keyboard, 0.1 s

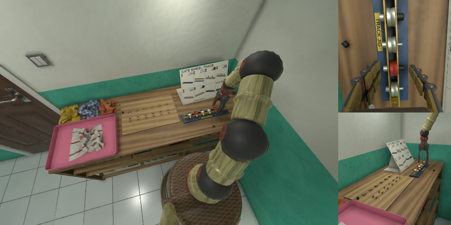R 380 867 571, 0 100 0, -25 0 97, 64. Base. Camera 934, 0 85 52, 100 0 0

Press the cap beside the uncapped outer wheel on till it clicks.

> f4 s1 z3
